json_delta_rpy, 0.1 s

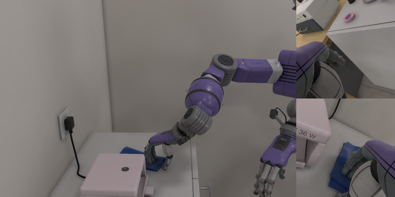R 669 -352 820, 5 -17 -98, 29 -94 17, 38, tips 14 20 124, 21 73 125, 4 74 125, -12 74 122. L 547 -15 848, 0 0 -100, -100 0 0, 96, tips 15 12 123, 21 -106 124, 4 -106 125, -13 -107 122. Camera 1283 388 1354, -59 -75 -30, -78 63 -4

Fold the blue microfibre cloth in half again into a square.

{"right": {"position": {"x": -0.1, "y": -0.4, "z": -0.3}, "grip": 0.35, "thumb": {"thumb_x": 0.4, "thumb_y": 1.7, "thumb_z": -0.1}, "ring": {"ring_x": 0.0, "ring_y": -2.5, "ring_z": 0.0}}}
